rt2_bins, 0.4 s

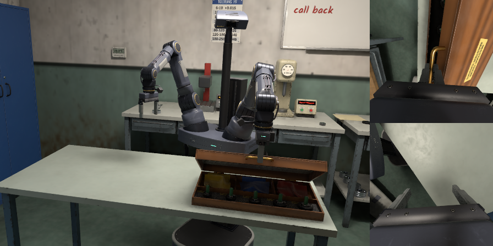R 394 -240 265, 0 0 -100, 100 0 0, 108. L 540 476 219, 2 1 -100, -91 -43 -2, 10. Base. Camera 1637 886 636, -79 -56 -24, -58 81 3

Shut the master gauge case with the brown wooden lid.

0 128 128 128 128 128 128 6 143 136 100 126 131 128 255 128 128 128
